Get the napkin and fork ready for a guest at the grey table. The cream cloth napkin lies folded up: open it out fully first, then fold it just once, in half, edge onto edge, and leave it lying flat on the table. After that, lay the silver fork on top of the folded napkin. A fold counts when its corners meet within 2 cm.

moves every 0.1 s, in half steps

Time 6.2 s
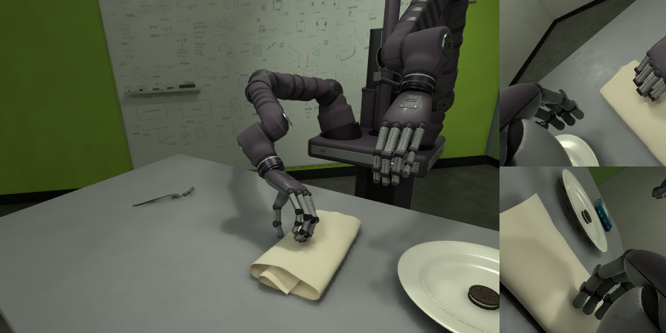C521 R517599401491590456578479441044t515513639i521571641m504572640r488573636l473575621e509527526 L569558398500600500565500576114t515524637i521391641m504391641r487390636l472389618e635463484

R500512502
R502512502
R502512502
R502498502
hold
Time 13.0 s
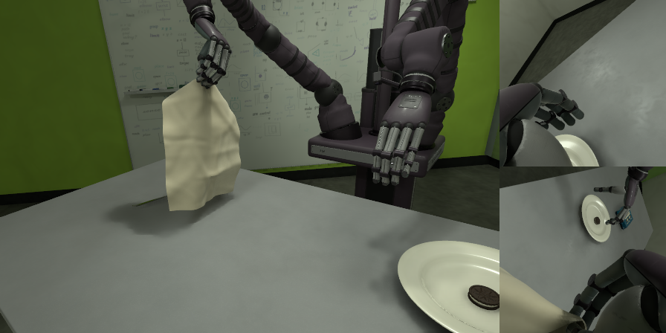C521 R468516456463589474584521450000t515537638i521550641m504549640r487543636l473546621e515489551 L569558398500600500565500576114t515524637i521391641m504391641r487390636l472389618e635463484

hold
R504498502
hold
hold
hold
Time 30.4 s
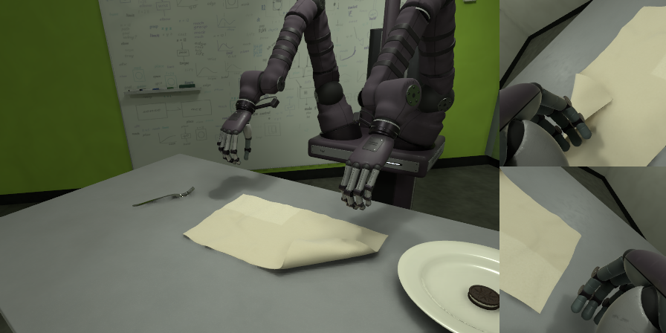C521 R488579481500600499441499420030t515519640i521564640m504564640r487566636l473567620e554464550 L557584413501600500579499561050t515491640i521425640m504425641r488425636l473422621e624468482

L388526508500548502500
L388526508500548502500
L388526508500548502500e500570394
L390528506500548504500e496580394
L398530500500544504500
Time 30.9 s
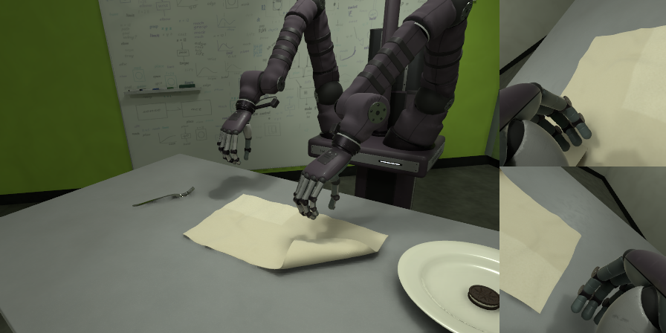C521 R488579481500600499441499420030t515519640i521564640m504564640r487566636l473567620e554464550 L534590414501600500595499531050t515491640i521425640m504425641r488425636l473422621e623480463

L424540492502534504500
L452550480502524502500
L480554468
L496548456500504502500
L508532442
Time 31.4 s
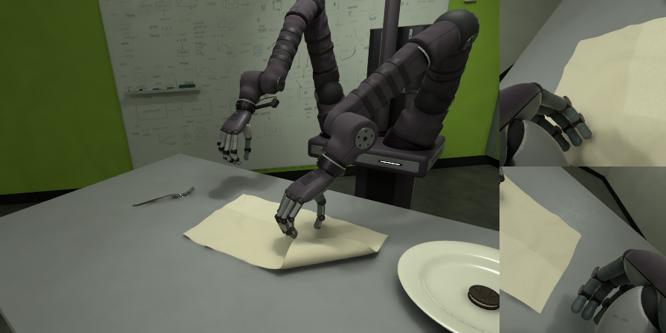C521 R488579481500600499441499420030t515519640i521564640m504564640r487566636l473567620e554464550 L526599408501600500598499518050t515491640i521425640m504425641r488425636l473422621e621495449

L514518430500496502500
L516508424
L516502420500496502500
L516500420500496500500
L516498420500494500500
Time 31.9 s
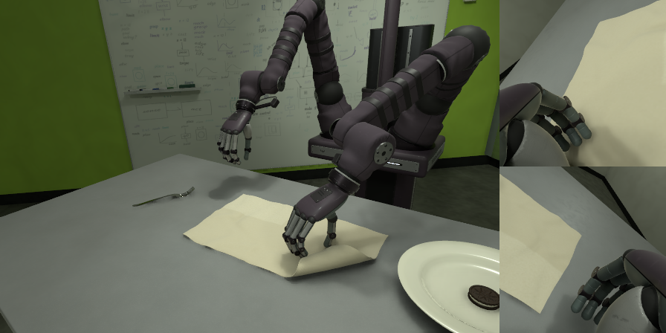C521 R488579481500600499441499420030t515519640i521564640m504564640r487566636l473567620e554464550 L529601392500600501598500520050t515491640i521425640m504425641r488425636l473422621e623504441

L516498420500494502500
L516498420498494502500
L518498420498490502500
L518498422498488502500
L518496422498486504500
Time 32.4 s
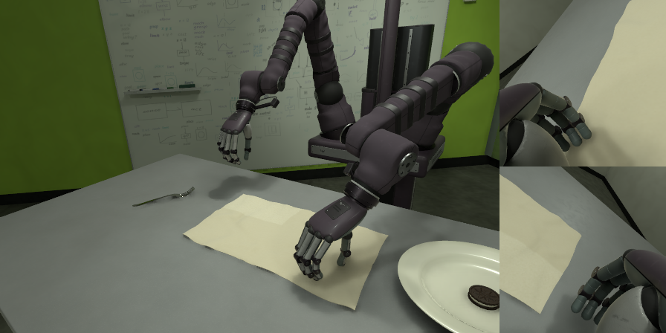C521 R488579481500600499441499420030t515519640i521564640m504564640r487566636l473567620e554464550 L532601376499600500597501526050t515491640i521425640m504425641r488425636l473422621e624513437

L516496420498484506500
L518496420498482506500
L516492422498482506500
L514474432498482504500
L514448444496480504500
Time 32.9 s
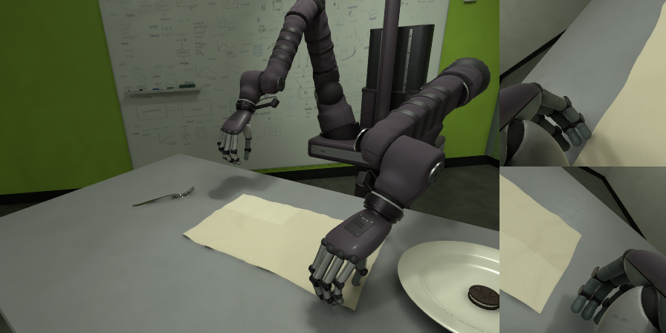C521 R488579481500600499441500420030t515519640i521564640m504564640r487566636l473567620e554464550 L535599360496600499592504538050t515491640i521425640m504425641r488425636l473422621e622521435

L520418472496478504500
L528402502498474504500t500494500i500505500m500506500r500506500l500506500
L544416546498472500500t500496500i500501500m500501500
L564444578500472498500t501484498i500507499m500504499r500505500l500505500e530350570
R500498502 L578468602502470496500t500493500i500504500m500505500r500505500l500505500e524348590
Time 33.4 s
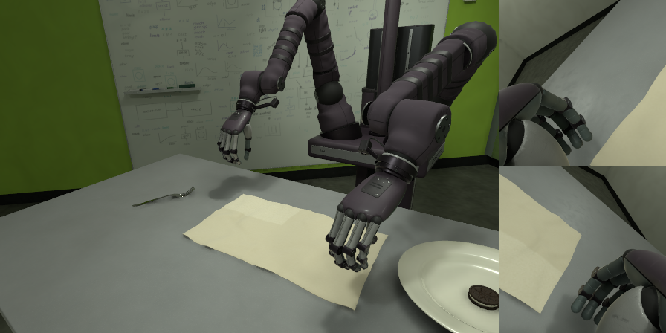C521 R488579481500600499441500420030t515519640i521564640m504564640r487566636l473567620e554464550 L541585363495600497585506552039t515483639i521429640m504428640r488431636l473428621e626502441

L588478608504470496500t500498500m500505500r500505500l500505500e514362604
L590482612504470496500t499502501i500503501m500505500e504378612
L590484614504470496500i500504500m500504500e496394620
L588484612504470496500t500497500i500502500m500501500
L584484610504472496500t501483496i500508497m500504498
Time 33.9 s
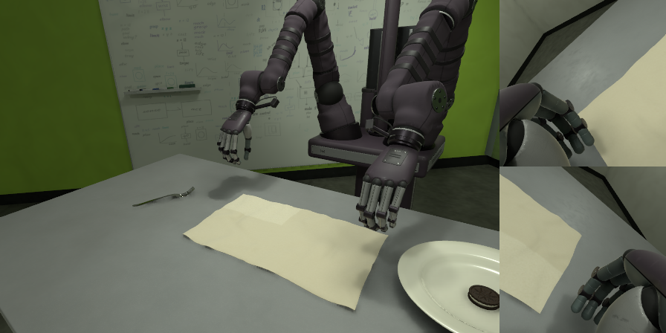C521 R488579481500600499441500420030t515519640i521564640m504564640r487566636l473567620e554464550 L560581388497600498571503570027t515478640i521435640m504436640r488435636l473433621e627476465

L582482608504472496500t500500499i500501500m500501500
L578482604504474496500t500505501m500500501
L566484590502478496500
L550488570502482496500t500503501
L530494544
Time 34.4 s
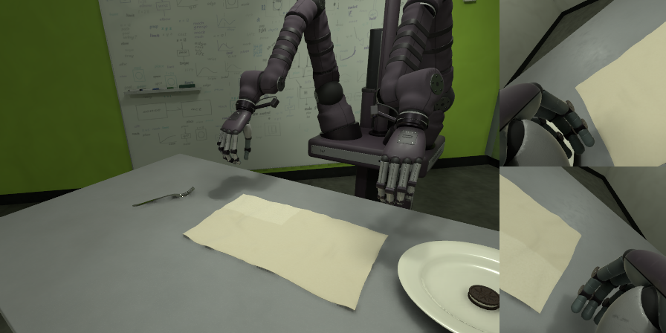C521 R488579481500600499441500420030t515519640i521564640m504564640r487566636l473567620e554464550 L573578406498600500558501581028t515479640i521436640m504437641r488436636l473433621e625465488

hold
hold
hold
hold
hold
R506508484t500503500r500499500 L492508502
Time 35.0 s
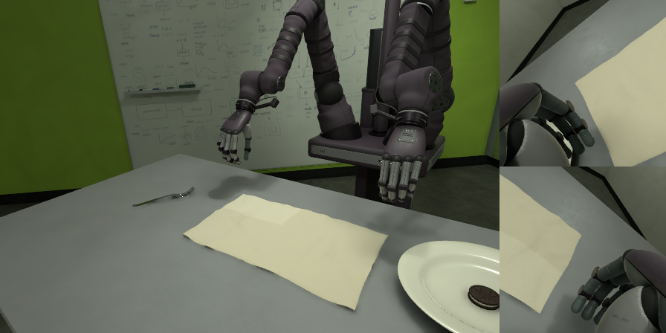C521 R488579481500600499441500420030t515519640i521564640m504564640r487566636l473567620e554464550 L575578408500600500557500582028t515479640i521436640m504437641r488436636l473433621e625464491

R510518466t500507499i500497500m500499500 L482518502
R516532446t500503500i500499500 L470532502500502500500
R520538432t500498500 L462540502
R524544424 L454544504500504500500
R524546422 L454546504
